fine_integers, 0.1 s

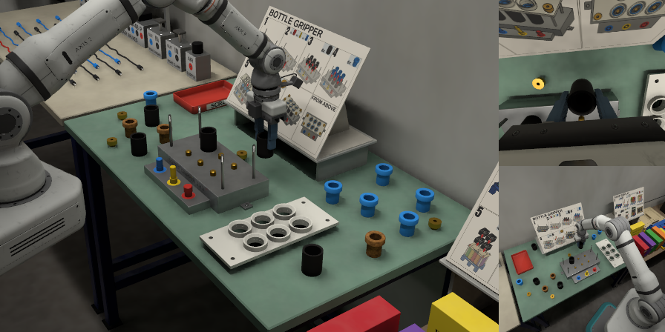R 676 -192 928, 0 0 -100, -33 -94 0, 43. Base. Camera -579 -1070 1731, 70 52 -50, 60 -80 1
67624,-19155,92775,-30964,5300,-30,4288,0,0,0

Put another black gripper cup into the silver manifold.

65186,-15323,95644,-30966,5311,-22,3303,-12,0,0
